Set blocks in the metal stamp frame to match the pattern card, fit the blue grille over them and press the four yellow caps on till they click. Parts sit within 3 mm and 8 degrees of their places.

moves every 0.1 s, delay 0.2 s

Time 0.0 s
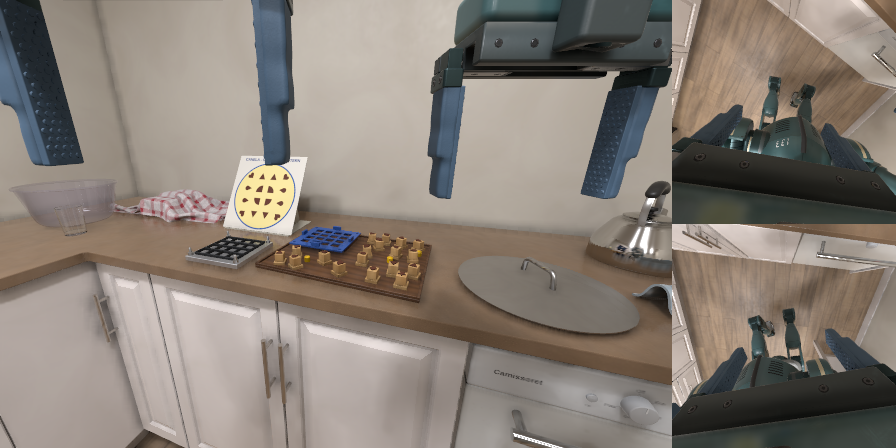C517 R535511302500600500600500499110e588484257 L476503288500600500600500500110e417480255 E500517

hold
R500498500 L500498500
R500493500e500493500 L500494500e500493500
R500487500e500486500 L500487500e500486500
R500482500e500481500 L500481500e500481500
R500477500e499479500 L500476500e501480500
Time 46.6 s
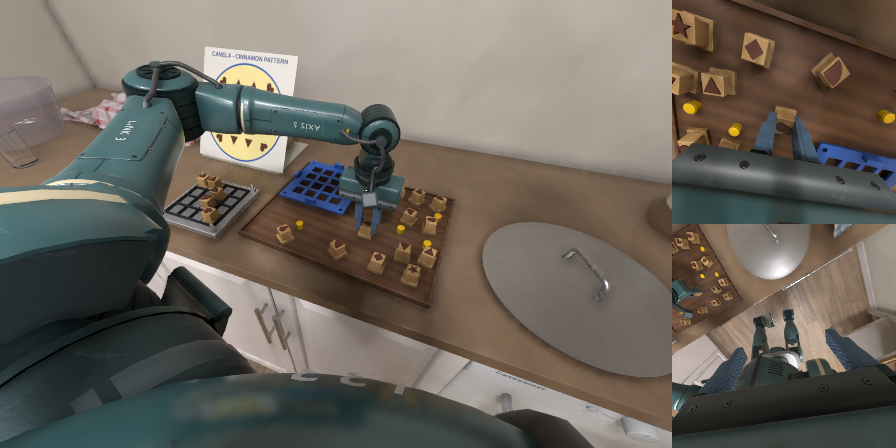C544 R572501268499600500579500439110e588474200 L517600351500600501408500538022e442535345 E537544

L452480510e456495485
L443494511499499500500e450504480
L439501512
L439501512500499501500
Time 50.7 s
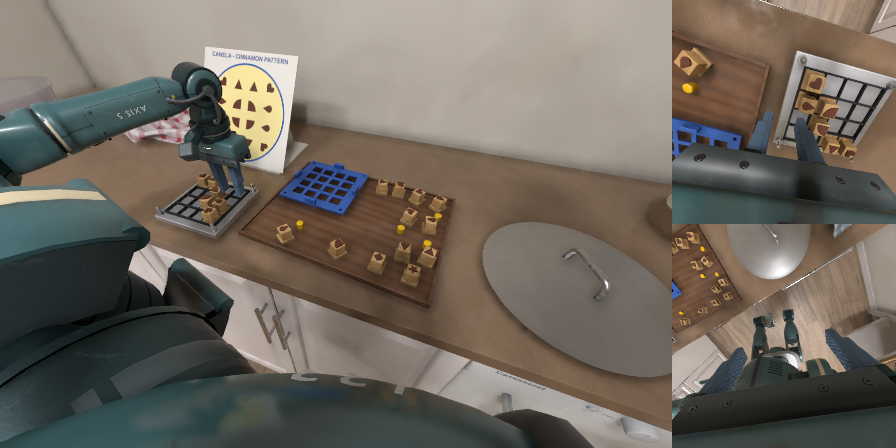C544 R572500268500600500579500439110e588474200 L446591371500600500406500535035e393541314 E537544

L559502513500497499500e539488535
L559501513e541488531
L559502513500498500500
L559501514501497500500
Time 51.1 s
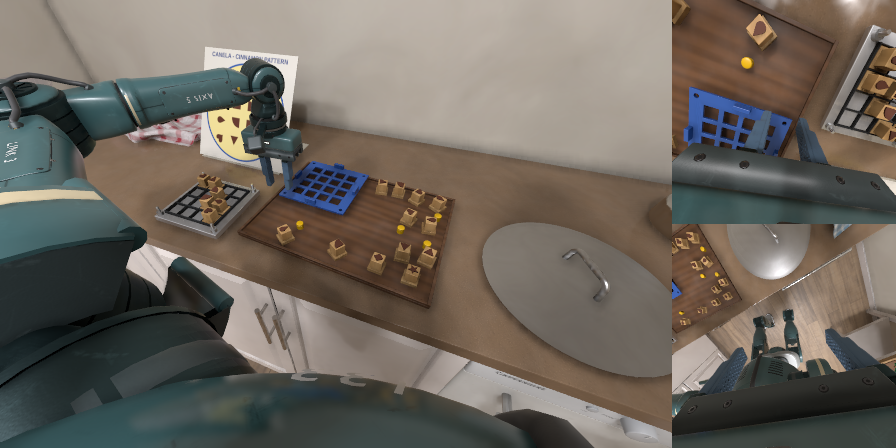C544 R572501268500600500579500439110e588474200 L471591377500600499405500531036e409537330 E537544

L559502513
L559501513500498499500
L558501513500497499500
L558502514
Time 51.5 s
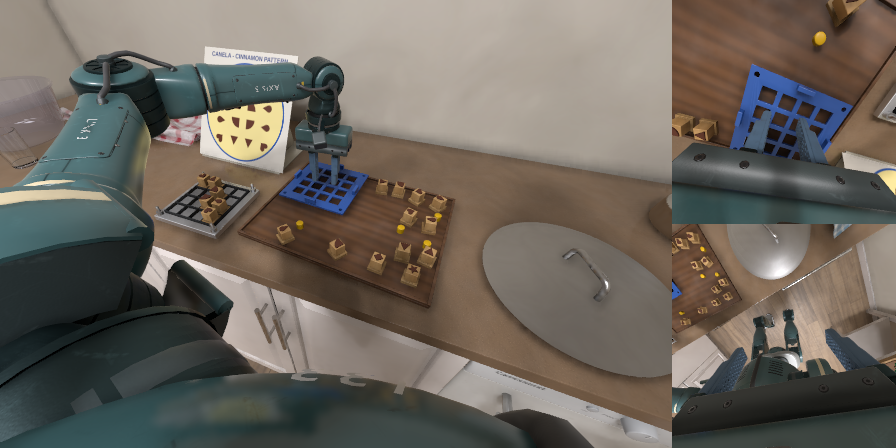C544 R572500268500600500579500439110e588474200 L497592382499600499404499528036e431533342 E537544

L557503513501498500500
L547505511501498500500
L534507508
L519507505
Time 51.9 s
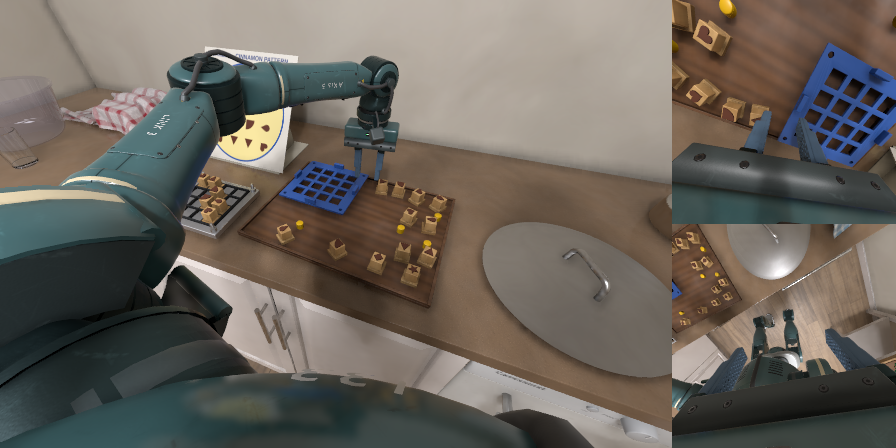C544 R572501268500600500579500439110e588474200 L522593387499600499403500525036e457534347 E537544

L509506503
hold
L500502501
hold
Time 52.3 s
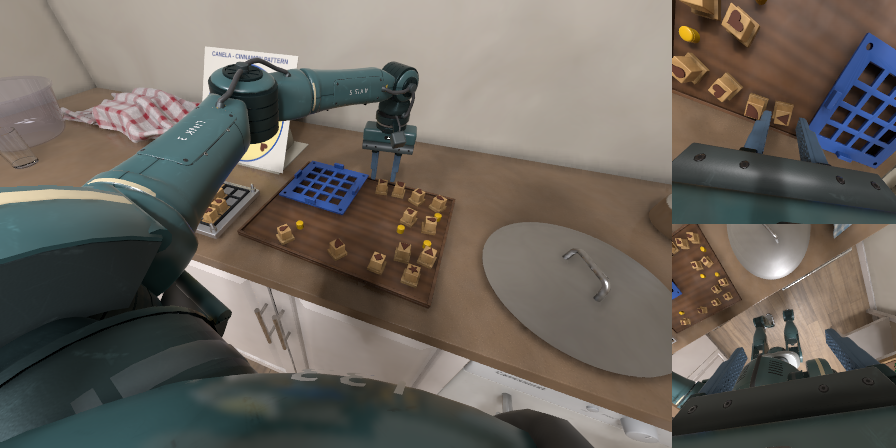C544 R572500268500600500579500439110e588474200 L530596389499600499403500524036e469536346 E537544

hold
hold
L500505501500498499500
L501511502500497499500
L500514501
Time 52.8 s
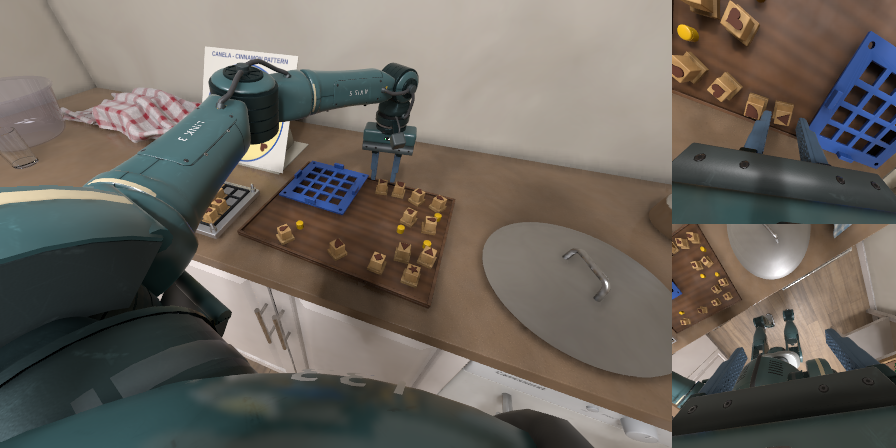C544 R572501268499600500579500439110e588474200 L530596389500600500403500524036e469536346 E537544

L500512500
L500508500
L500504500500500500477
hold
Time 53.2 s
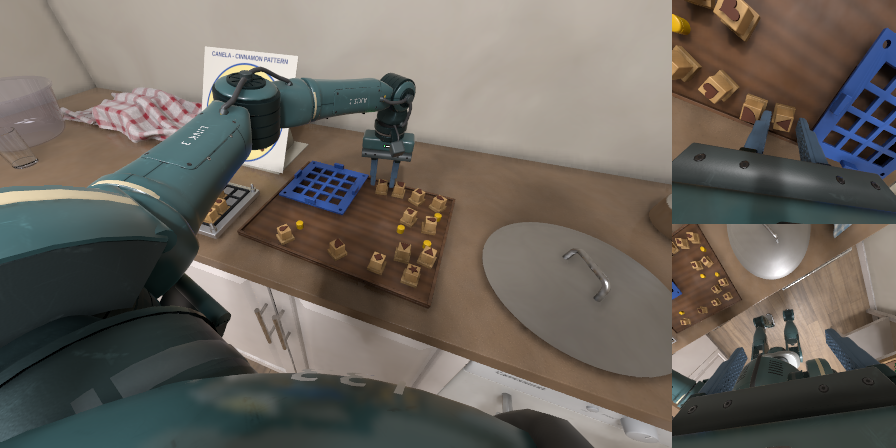C544 R572501268499600500579500439110e588474200 L530601389500600500402501521036e469539346 E537544

hold
hold
L500498500
L500486500
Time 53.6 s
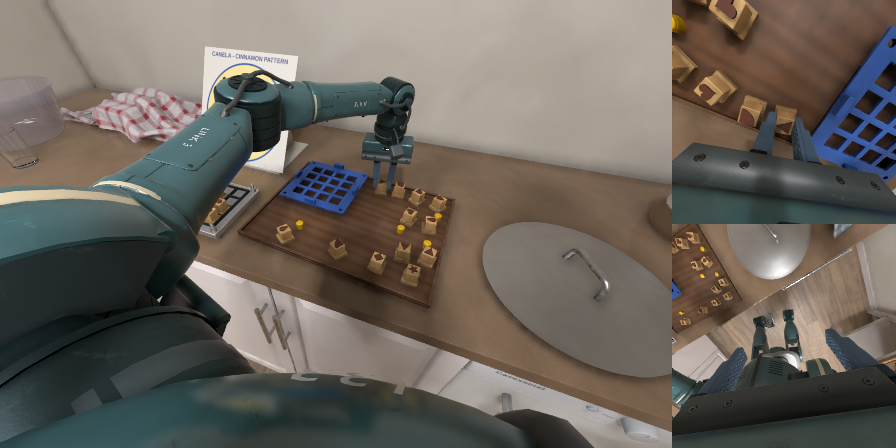C544 R572501268499600500579500439110e588474200 L530602389500600500402500521022e469539346 E537544

L498472499500501500500
L484465496500508500500e479478501
L467467492500515500500e461479502
L452480488500522500500
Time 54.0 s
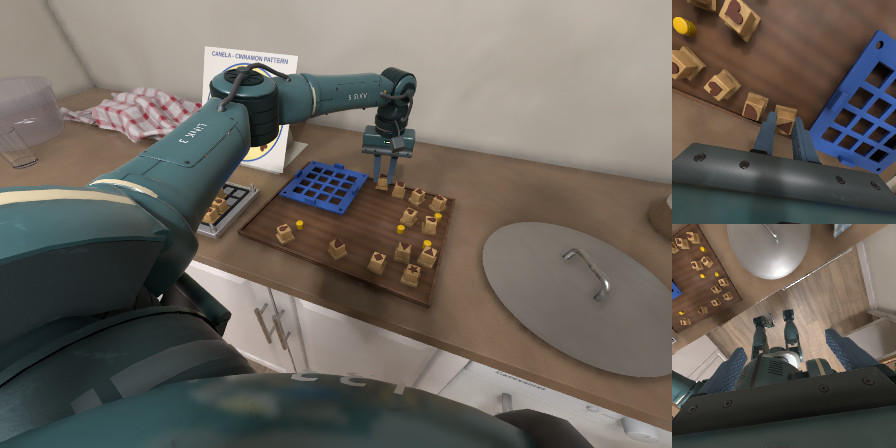C544 R572501268499600500579500439110e588474200 L530596389501600500402501522022e468536346 E537544

L444494486499526500500
L440501485499528500500
L440501484500529500500
L440500484500529501500
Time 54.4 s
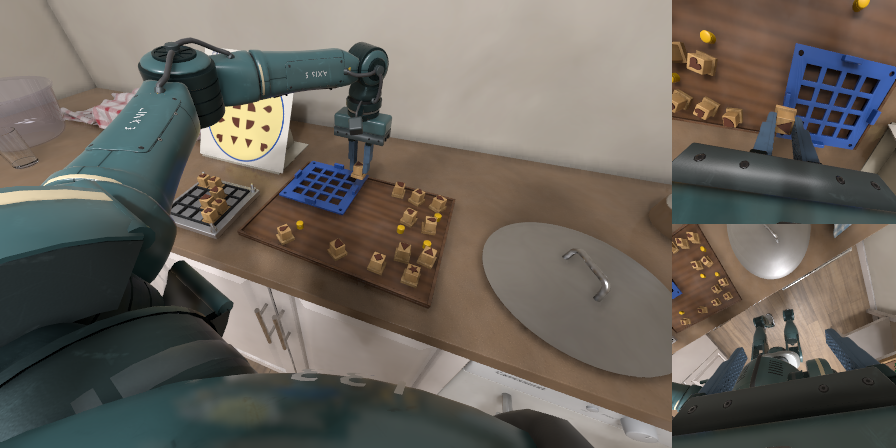C544 R572501268499600500579500439110e588474200 L511587385501600500413500550022e447531346 E537544

L440500485499528501500
L440501485499528500500
L440501485500529500500
L439501485500529501500
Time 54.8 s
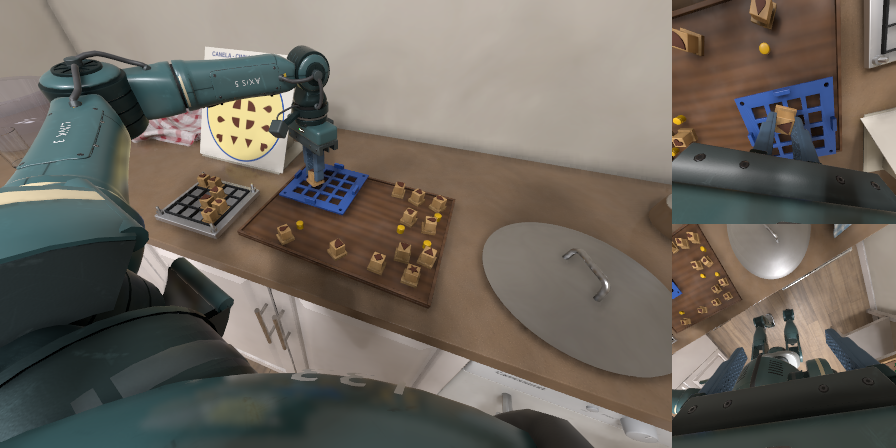C544 R572501268499600500579500439110e588474200 L485587379501600500442500581022e421533338 E537544

L440500485499528501500
L440500485499528500500
L441500485500528500500
L440501485500528501500
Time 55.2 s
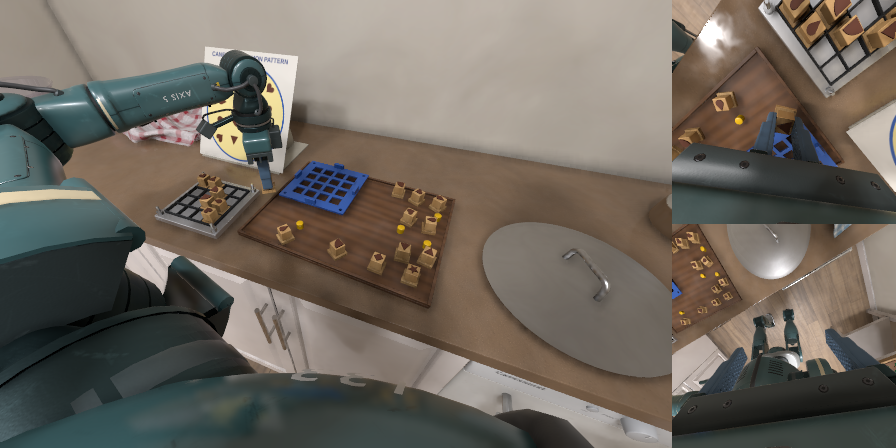C544 R572501268499600500579500439110e588474200 L459588372500600500481500598022e401538324 E537544

L442501486500527501500e478515462
L452503488500521500500
L465504491500514500500
L478504495499508501500
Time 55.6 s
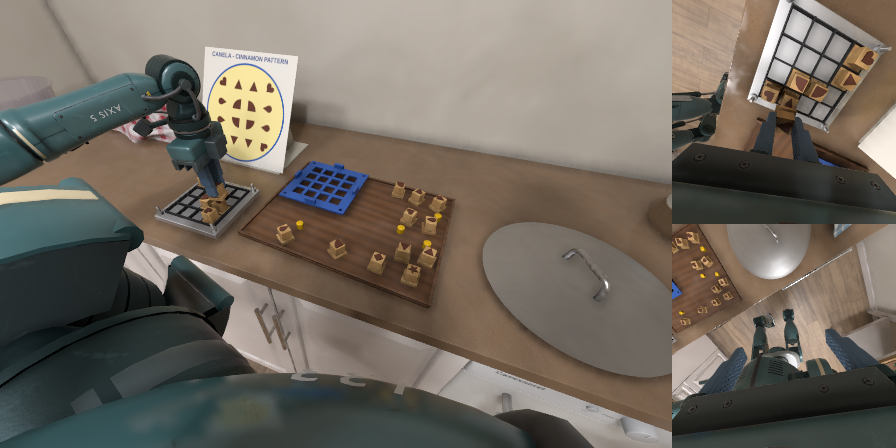C544 R572501268499600500579500439110e588474200 L433588366501600500522500598022e388544306 E537544

L488503498
L496504499500501501500
L499504500
hold
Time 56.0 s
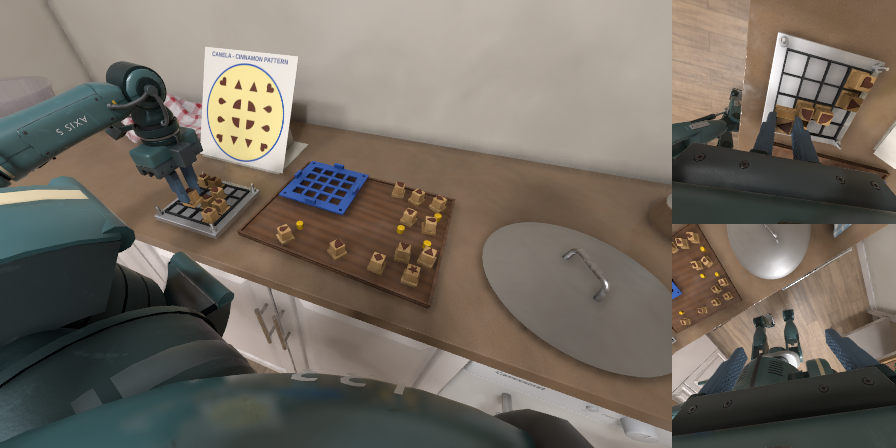C544 R572501268499600500579500439110e588474200 L422590364500600500536500593022e385546299 E537544

L500501500
hold
hold
hold
L500508502
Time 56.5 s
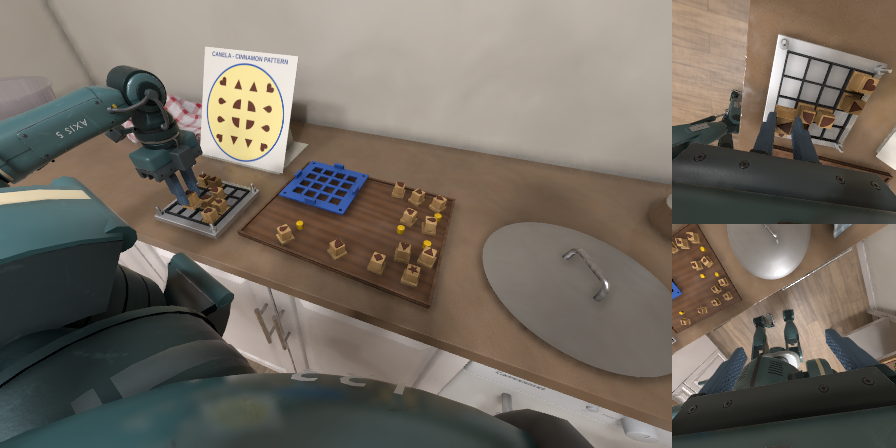C544 R572501268499600500579500439110e588474200 L422591363500600500536500593022e385546299 E537544

L501515503
L501517502
L500516500501500500500
L500513499
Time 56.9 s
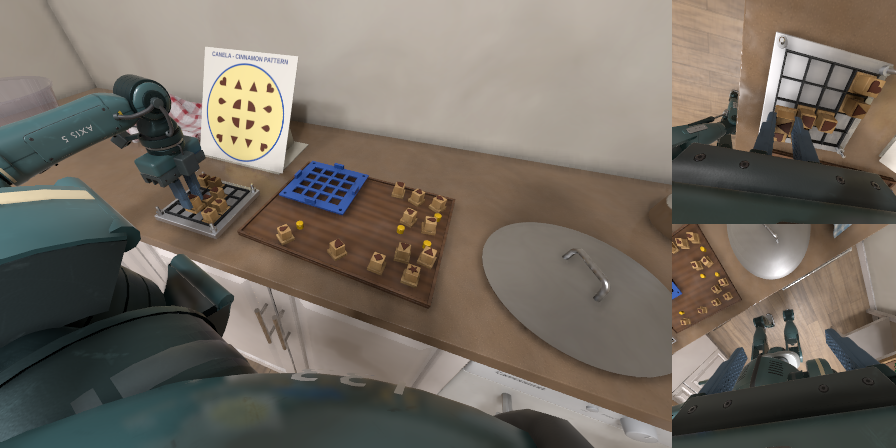C544 R572501268499600500579500439110e588474200 L422595364500600500536500593022e385546299 E537544

L500509500e500504499
L500507500
L500505500
hold
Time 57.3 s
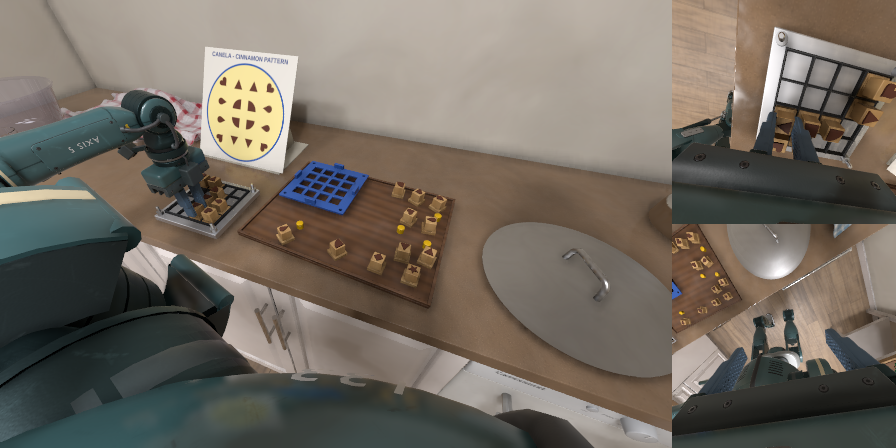C544 R572501268499600500579500439110e588474200 L422600364500600501536500593022e385547298 E537544

L500502500
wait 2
L500502500500500500510
L500502500500500500503
L500495500
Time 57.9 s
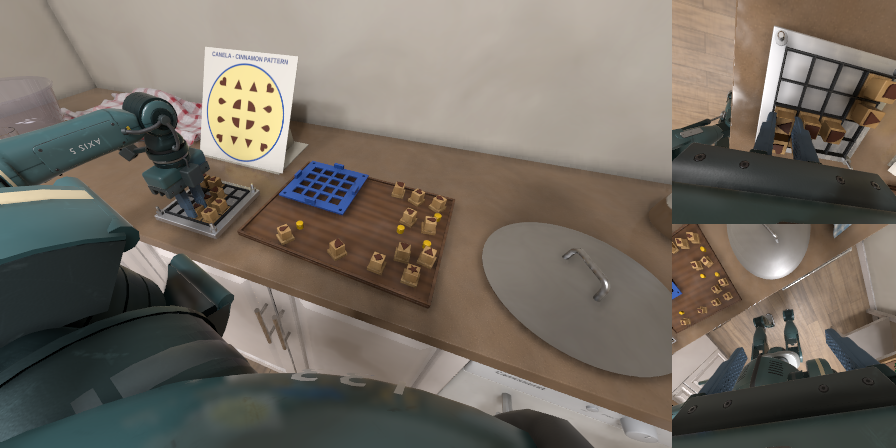C544 R572501268499600500579500439110e588474200 L422600364500600501536500593022e385547299 E537544

L501479500
L514473499
L537478498500499500500
L554488497499498500511
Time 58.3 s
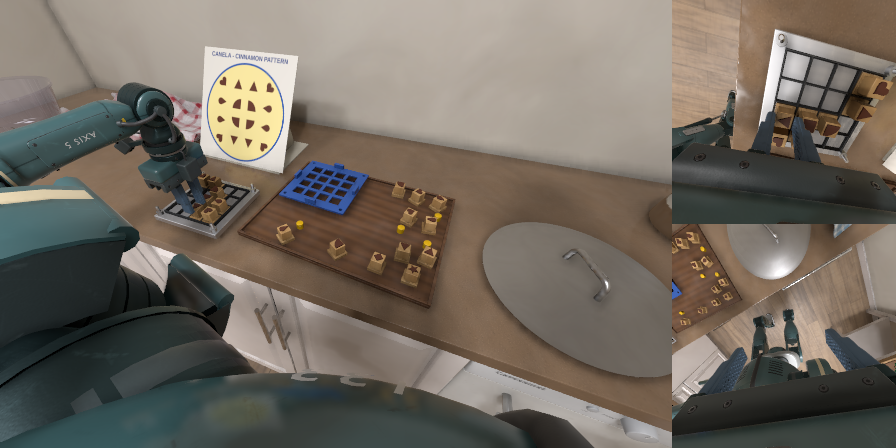C544 R572501268499600500579500439110e588474200 L423595364500600501536499593025e385547298 E537544

L560496496
L562500496500499499500
L562501496500498499500
L563501496
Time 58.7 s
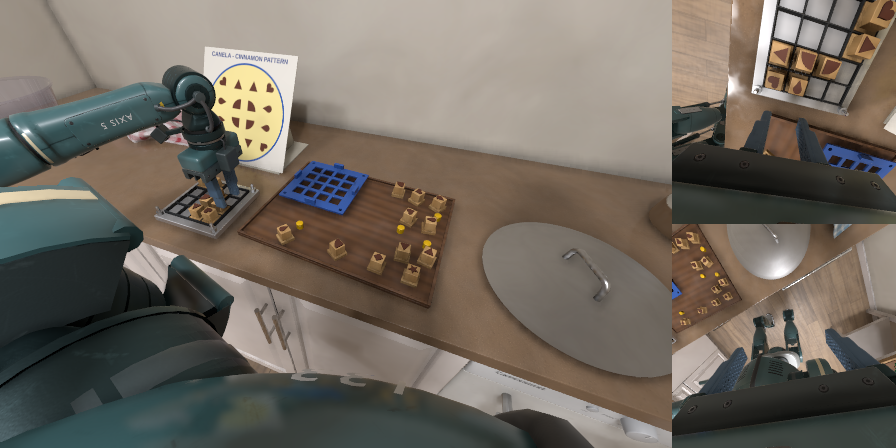C544 R572501268500600500579500439110e588474200 L446591362500600500534500594036e390543309 E537544

L562501496500498500500
L562501496e540486536
L562501496500498499500e543486534
L562500497e547488531
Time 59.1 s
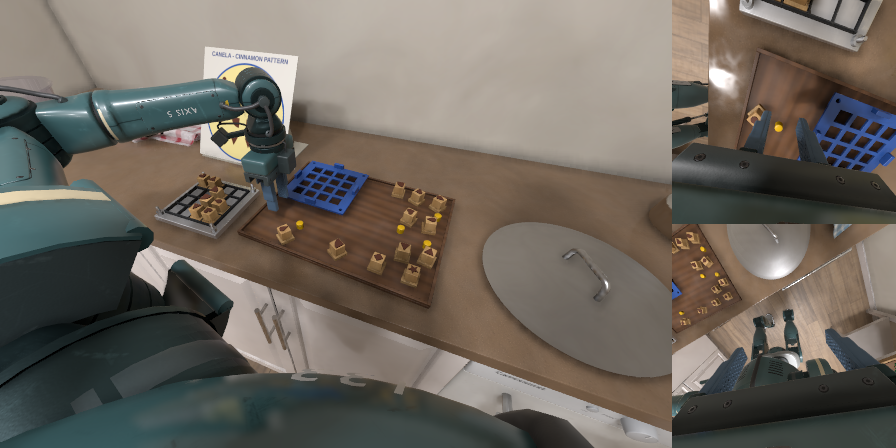C544 R572501268500600500579500439110e588474200 L473591360499600500531500595036e403538326 E537544

L562501496500499499500e552490528
L562501496500498500500e554492524
L562501496e555492519
L562501496500499499500
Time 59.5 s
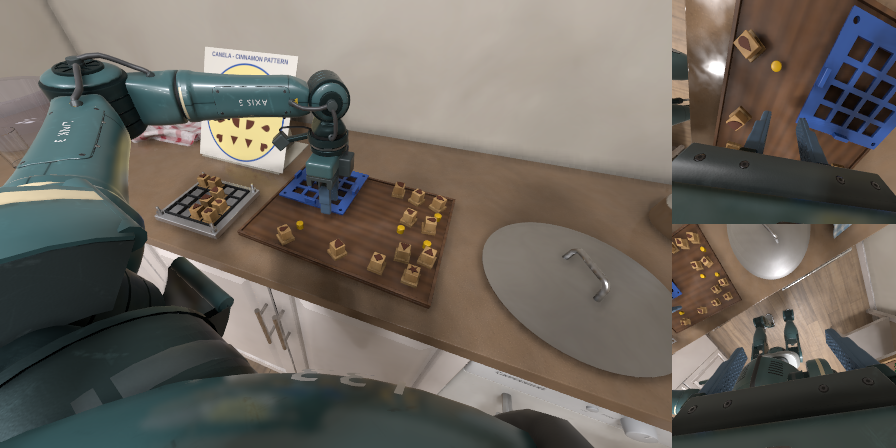C544 R572501268500600500579500439110e588474200 L500592358500600500529500596036e424533339 E537544

L562500496500498499500
L562501497
L562501497501499499500
L555503497501499499500
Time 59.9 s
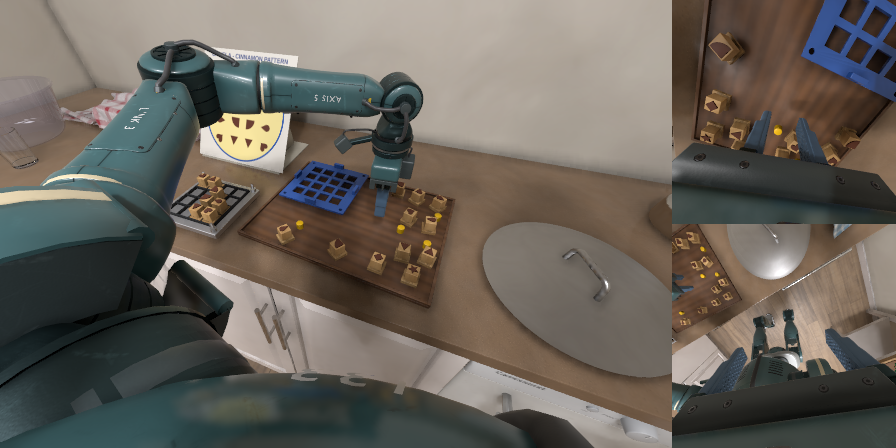C544 R572500268500600500579500439110e588474200 L527592356500600500526500596036e450530346 E537544

L543506498
L529507499500499499500
L515506500
L506504501
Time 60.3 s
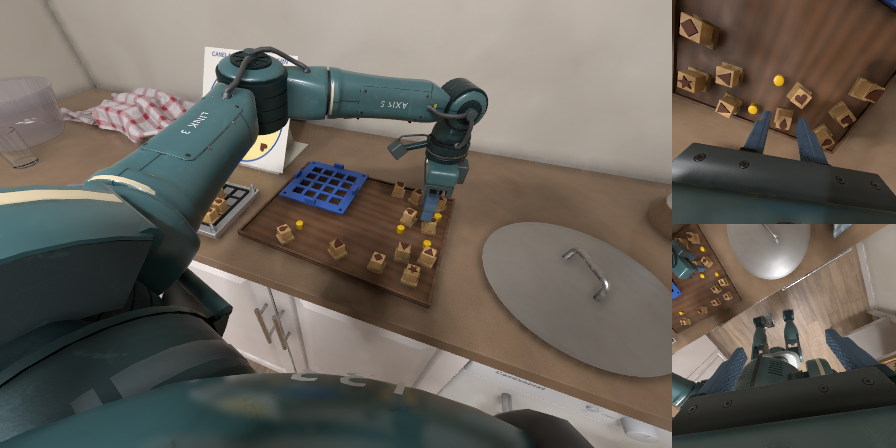C544 R572501268500600500579500439110e588474200 L549594354500600500525500597036e473532345 E537544

hold
hold
L499501500
hold
hold
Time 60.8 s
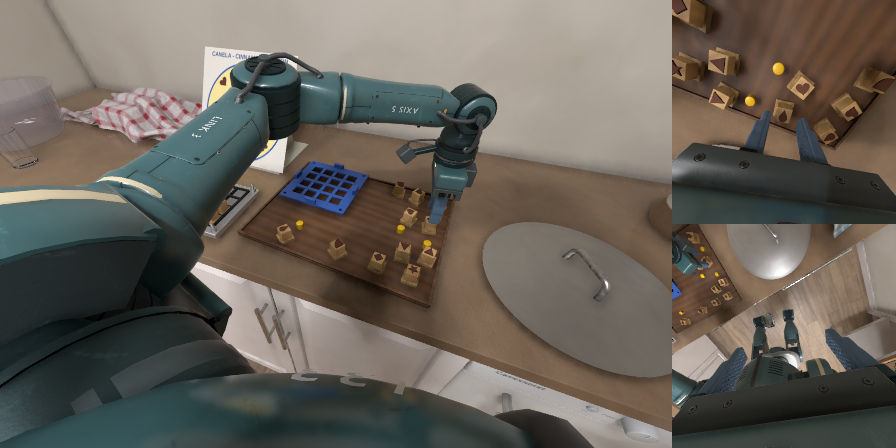C544 R572501268500600500579500439110e588474200 L552595355501600500525500597036e477533344 E537544

hold
L500506500500500501500
L499512500
L499515499500501501500
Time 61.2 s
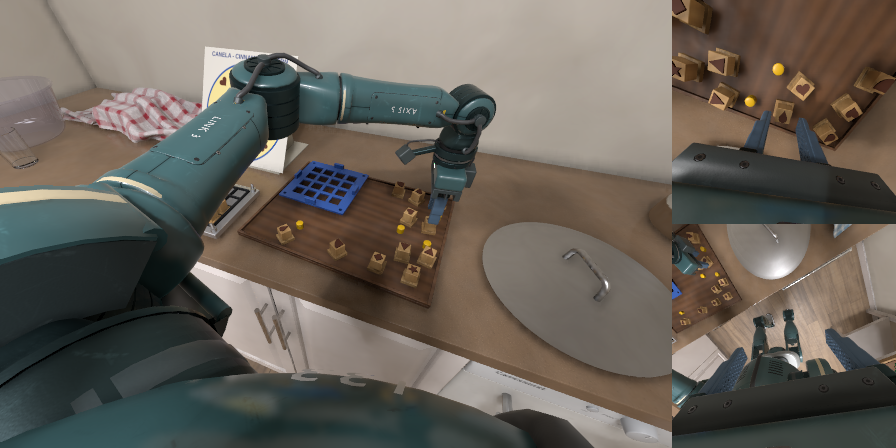C544 R572501268499600500579500439110e588474200 L552596355501600500525500597036e477533344 E537544

L499513500
L500509500
L500505500500500500477
hold
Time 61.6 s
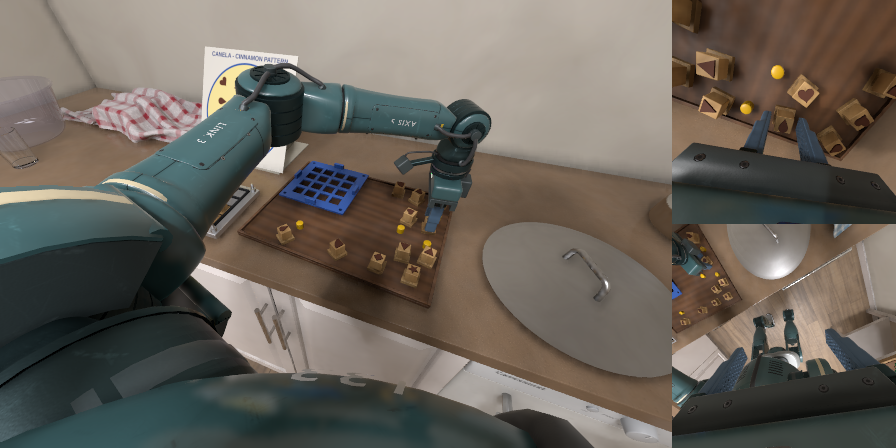C544 R572501268499600500579500439110e588474200 L551601354499600500525500597036e478536344 E537544

hold
hold
L500497500
L500486500
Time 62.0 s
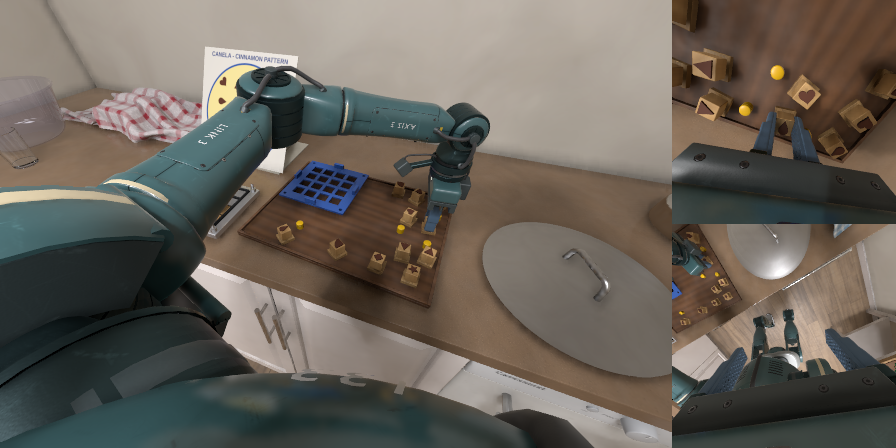C544 R572501268499600500579500439110e588474200 L551602354499600500525500597022e478537344 E537544

L498474501
L486466503
L471466505e470480504
L456479508500501500500e456485505
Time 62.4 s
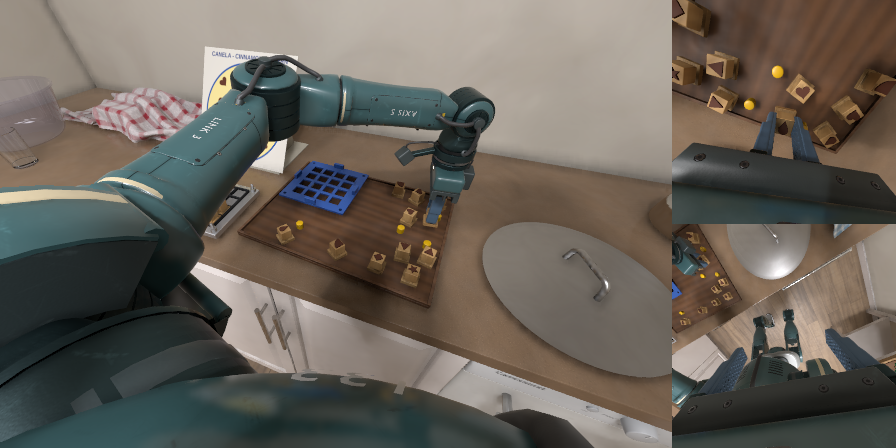C544 R572501268499600500579500439110e588474200 L550595355500600500525500597022e477534344 E537544

L447493510500502500500
L443500511
L442500511499502501500
L443500510
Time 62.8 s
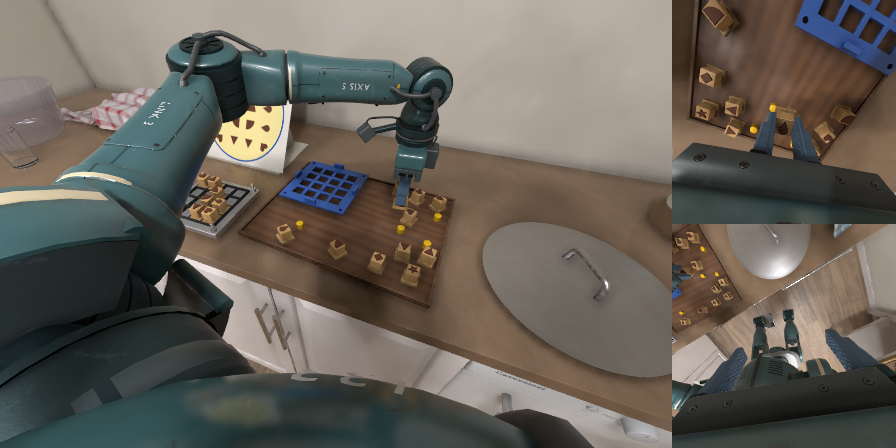C544 R572501268499600500579500439110e588474200 L531587359500600501527499596022e459528346 E537544

L443500510500502501500
L443500511500502500500
L443500511
L443500511500501501500
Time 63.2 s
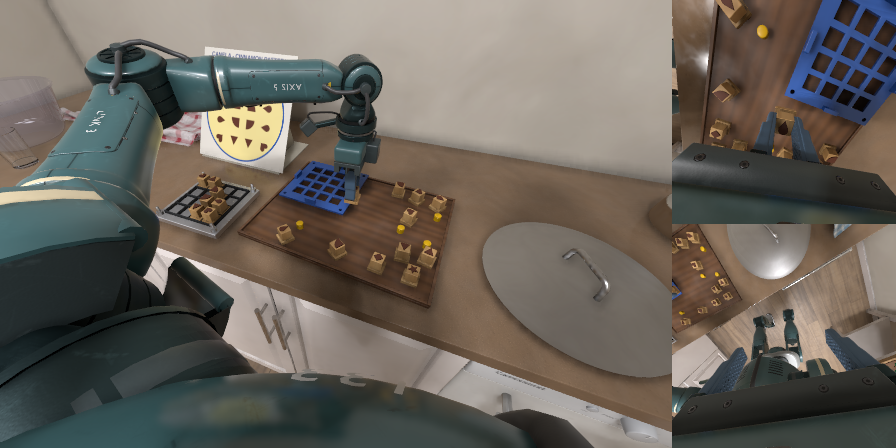C544 R572501268499600500579500439110e588474200 L506587363500600501530500595022e436530343 E537544

L443500510500502501500
L443500510500502500500
L443500511500502500500
L443500511
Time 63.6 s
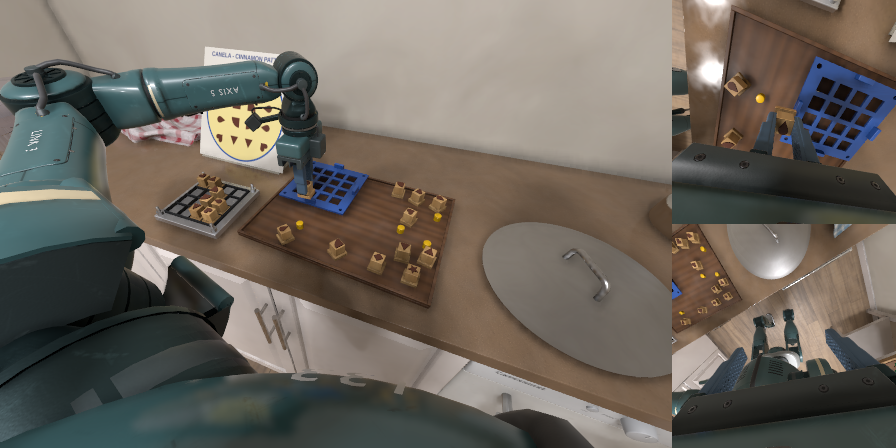C544 R572501268499600500579500439110e588474200 L481587368500600500532500595022e416534335 E537544

L443500511500501501500
L443500511500502501500
L445500511
L454502509500501500500
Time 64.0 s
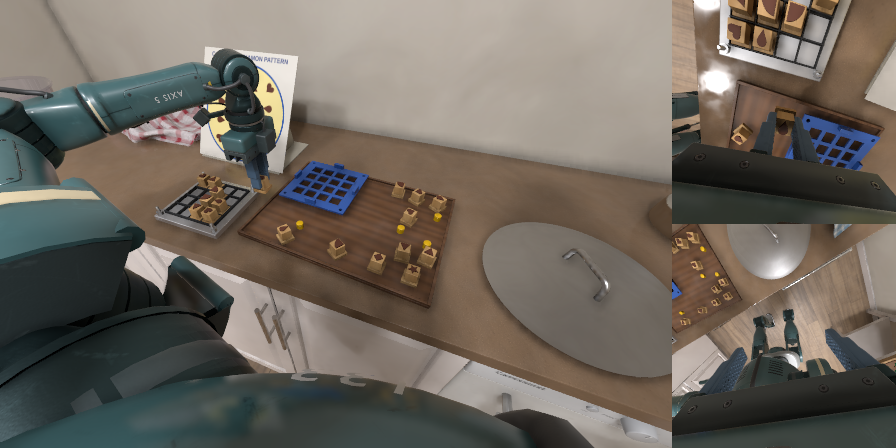C544 R572501268499600500579500439110e588474200 L456587373500600500534500594022e401538324 E537544

L465504506
L479504504500501501500
L490503502
L496504501
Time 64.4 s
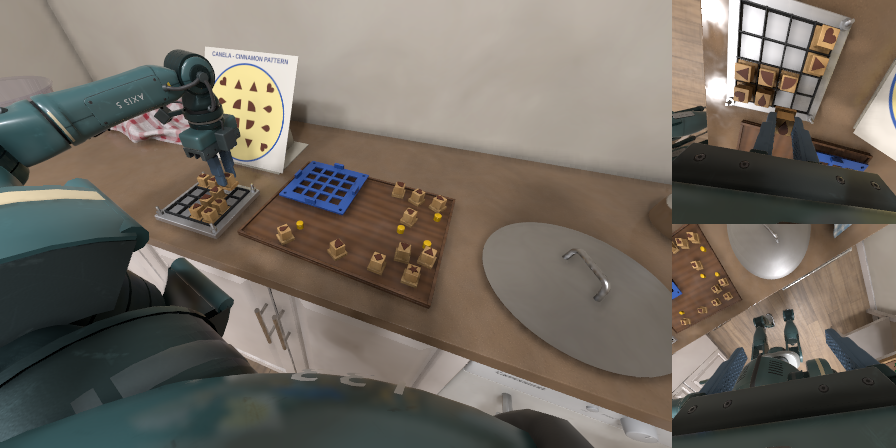C544 R572501268499600500579500439110e588474200 L438588377500600500536500593022e394541316 E537544

L499504500
hold
L501501500
hold
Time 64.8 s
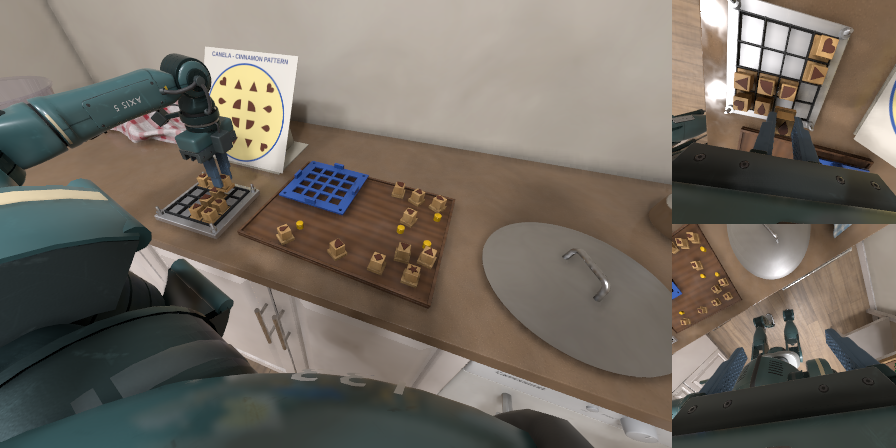C544 R572501268499600500579500439110e588474200 L436590377499600500536500593022e394541315 E537544

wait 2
L500508500
L500517499501500499500
L499520499
L499517500
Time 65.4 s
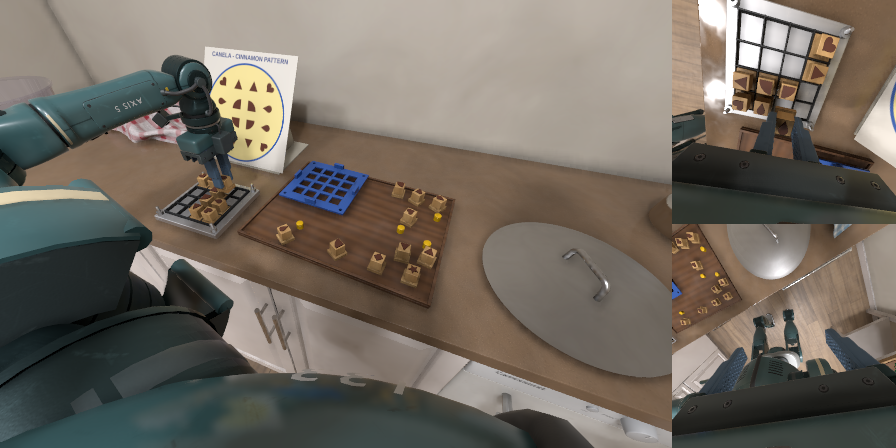C544 R572501268499600500579500439110e588474200 L436591377499600500536500593022e394541315 E537544

L500513500
L501509500
L500507500
L500506500
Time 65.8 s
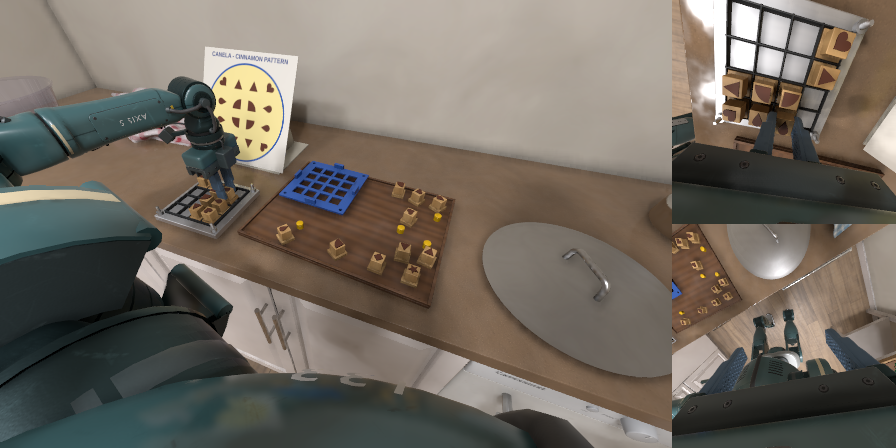C544 R572501268499600500579500439110e588474200 L436599377500600501536499593022e393541314 E537544

hold
hold
hold
L500502500500500500510
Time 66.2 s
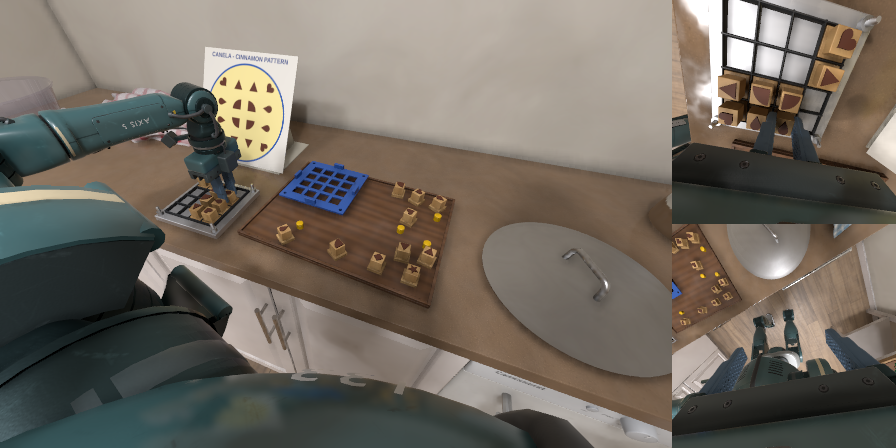C544 R572501268499600500579500439110e588474201 L436601377500600501536499593022e393541315 E537544

L500502500500500500503
L500494499
L501479499500499500500
L513473493500494500500
